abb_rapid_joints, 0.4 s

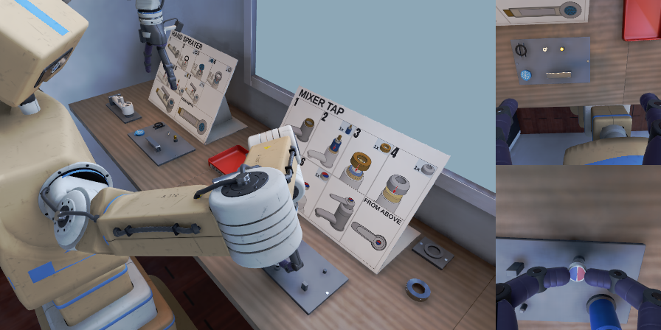R joints 142 57 -138 118 -74 18 53, 336 -404 37, 0 0 -100, 0 100 0, 13, tips 0 -16 130, 0 13 131. L joints 155 0 -127 75 -84 67 -123, 382 147 271, 0 0 -100, 0 -100 0, 126, tips 0 75 146, 0 -74 147. Torso joints 378. Base. Camera -17 -727 677, 50 61 -62, 77 -64 0
T_ROB_R: MoveAbsJ [141.5,57.2,-138.1,118.4,-73.8,18.0,53.3], vmax, fine, tool0;
T_ROB_R: g_MoveTo 12.7;
T_ROB_R: Set_thumb [0.0,-15.9,130.0];
T_ROB_R: Set_index [0.0,13.4,130.6];
T_ROB_L: MoveAbsJ [154.9,0.5,-126.7,74.8,-83.5,66.8,-123.4], vmax, fine, tool0;
T_ROB_L: g_MoveTo 126.1;
T_ROB_L: Set_thumb [0.0,74.6,146.0];
T_ROB_L: Set_index [0.0,-74.1,146.5];
Set_torso [378.3];
Set_base [0.0,0.0,0.0];

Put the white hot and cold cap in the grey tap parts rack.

T_ROB_R: MoveAbsJ [140.5,56.9,-138.1,118.3,-73.1,17.4,53.6], vmax, fine, tool0;
T_ROB_R: g_MoveTo 0.0;
T_ROB_R: Set_thumb [0.0,-10.0,127.0];
T_ROB_R: Set_index [0.0,4.4,125.6];
Set_base [0.2,0.2,0.0];
